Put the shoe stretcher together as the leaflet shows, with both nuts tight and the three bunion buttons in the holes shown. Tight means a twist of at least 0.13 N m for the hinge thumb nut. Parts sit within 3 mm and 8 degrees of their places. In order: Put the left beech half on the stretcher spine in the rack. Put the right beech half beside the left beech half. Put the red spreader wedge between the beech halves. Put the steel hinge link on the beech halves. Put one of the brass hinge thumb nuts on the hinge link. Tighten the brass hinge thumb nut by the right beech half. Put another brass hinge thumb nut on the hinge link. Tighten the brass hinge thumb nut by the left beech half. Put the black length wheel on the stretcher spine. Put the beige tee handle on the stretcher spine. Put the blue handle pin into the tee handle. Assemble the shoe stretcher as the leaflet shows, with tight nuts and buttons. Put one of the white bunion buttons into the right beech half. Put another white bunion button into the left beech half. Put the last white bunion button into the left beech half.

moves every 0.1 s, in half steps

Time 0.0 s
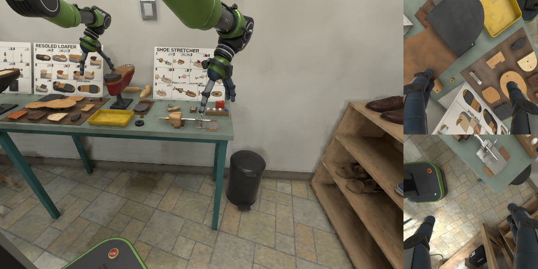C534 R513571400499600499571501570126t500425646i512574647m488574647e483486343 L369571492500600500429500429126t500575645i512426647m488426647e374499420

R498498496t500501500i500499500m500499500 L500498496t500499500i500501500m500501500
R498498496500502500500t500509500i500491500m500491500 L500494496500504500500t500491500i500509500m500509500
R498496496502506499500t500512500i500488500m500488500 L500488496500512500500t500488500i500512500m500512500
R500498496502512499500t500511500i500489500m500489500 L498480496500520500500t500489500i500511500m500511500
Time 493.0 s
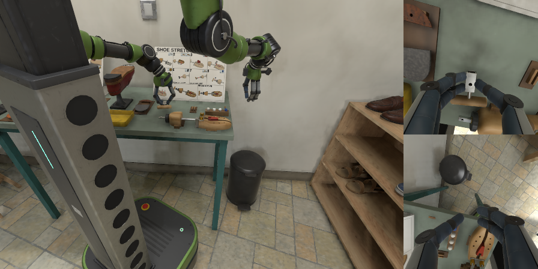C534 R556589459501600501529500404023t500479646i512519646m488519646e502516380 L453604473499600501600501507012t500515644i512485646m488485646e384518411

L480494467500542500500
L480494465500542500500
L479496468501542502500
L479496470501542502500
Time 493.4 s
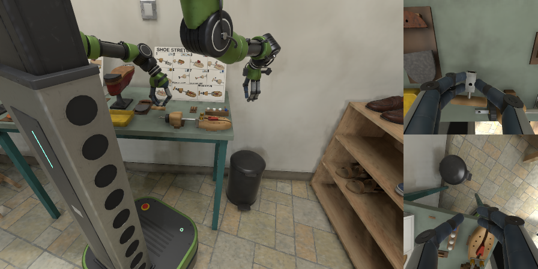C534 R556589459501600501529500404023t500479646i512519646m488519646e502516380 L450603468499600502598501481012t500515644i512485646m488485646e381517408

L481498469498542501500
L483498468498542501500
L485498467498542501500
L485498467501542502500
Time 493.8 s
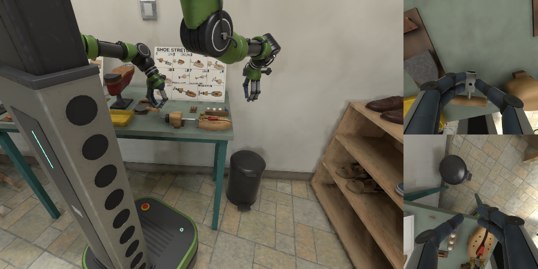C534 R556589459501600501529500404023t500479646i512519646m488519646e502516380 L447603462499600502590502456012t500515644i512485646m488485646e380517407

L486498469500542500500
L488498470500542500500
L489498472500542500500
L491500471500542500500
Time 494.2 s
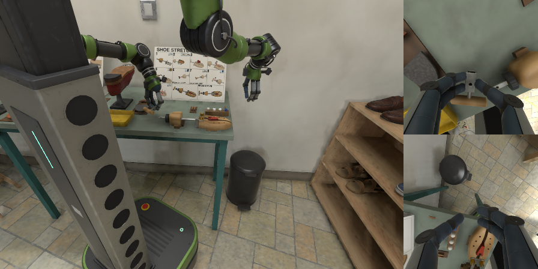C534 R556589459501600501529500404023t500479646i512519646m488519646e502516380 L445603457499600503575502434012t500515644i512485646m488485646e379517406

L492500473500540500500
L492502473500542500500
L490502474500542500500
L490502474500542500500
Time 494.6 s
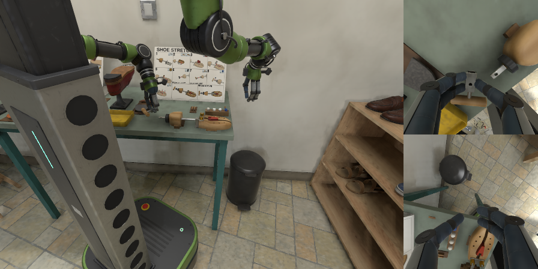C534 R556589459501600501529500404023t500479646i512519646m488519646e502516380 L444603452501600503555503417012t500515644i512485646m488485646e379516406

L494504477500542500500
L494504478501542502500
L498506481502542499500
L500508480502540499500
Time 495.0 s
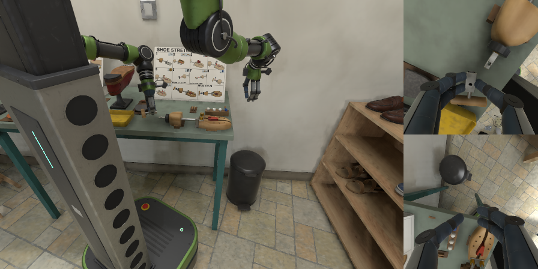C534 R556589459501600501529500404023t500479646i512519646m488519646e502516380 L443605449501600504531503405012t500515644i512485646m488485646e378517408

L501512482500540500500
L503514483500540500500
L504514485500540500500
L504514485501536497500
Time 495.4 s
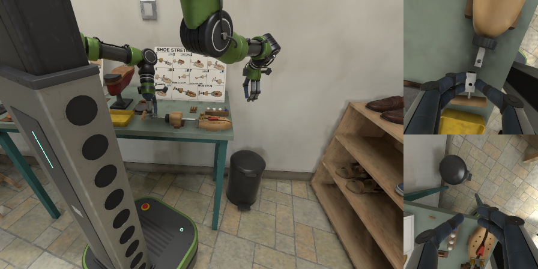C534 R556589459501600501529500404023t500479646i512519646m488519646e502516380 L444607446503600504507504400012t500515644i512485646m488485646e380517410

L504512489501530497500
L503510492500522500500
L500504496500514500500
L501502497
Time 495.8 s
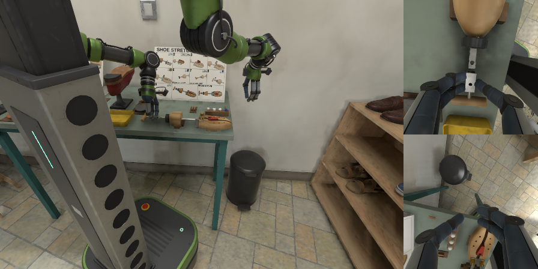C534 R556589459501600501529500404023t500479646i512519646m488519646e502516380 L444609445504600504494504400012t500515644i512485646m488485646e381517412

L499500498
hold
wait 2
L500500500496498502500
L503500501
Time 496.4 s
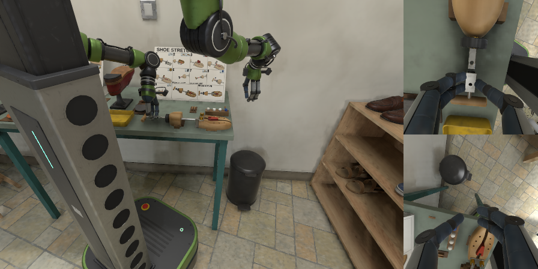C534 R556589459501600501529500404023t500479646i512519646m488519646e502516380 L445609445504600503494503400012t500515644i512485646m488485646e381517412

L503500501497498503500
L504500500497498503500
L504500498
L504500498
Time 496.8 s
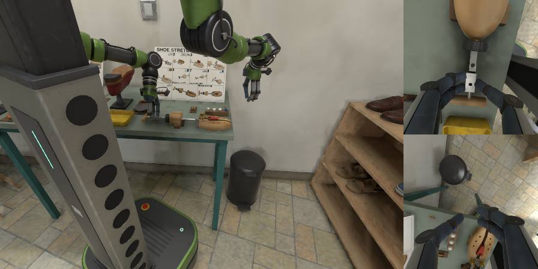C534 R556589459501600501529500404023t500479646i512519646m488519646e502516380 L446609445502600501495501400012t500515644i512485646m488485646e383518414

L504500498
L504500498
L504500498
L504500498m500514494
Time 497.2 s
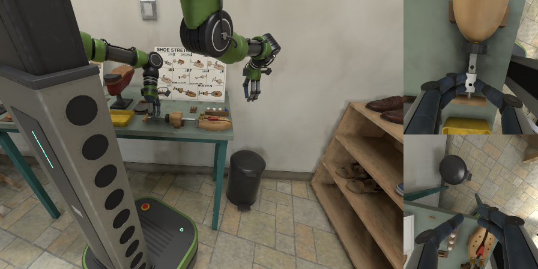C534 R556589459501600501529500404023t500479646i512519646m488519646e502516380 L446609445502600501495501400009t500513644i512487645m488487646e383518414

L505498497
L508498498
L508498498
L508498498
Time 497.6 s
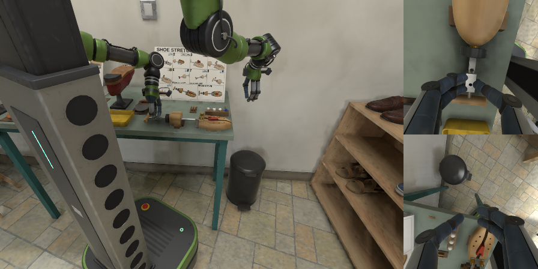C534 R556589459501600501529500404023t500479646i512519646m488519646e502516380 L448609445502600501495501400007t500512643i512488645m488488645e384518415

L510498498
L511498499
L510498498
L510498498
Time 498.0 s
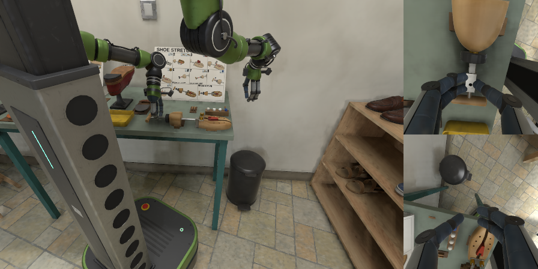C534 R556589459501600501529500404023t500479646i512519646m488519646e502516380 L450609444502600501495501400007t500512643i512488645m488488645e385518416

L509498496
L510498498
L508498498
L508498498
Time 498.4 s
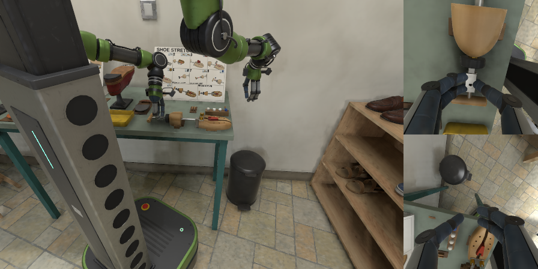C534 R556589459501600501529500404023t500479646i512519646m488519646e502516380 L452609444502600501495501400007t500512643i512488645m488488645e386518417

L508498498
hold
L504498498
hold
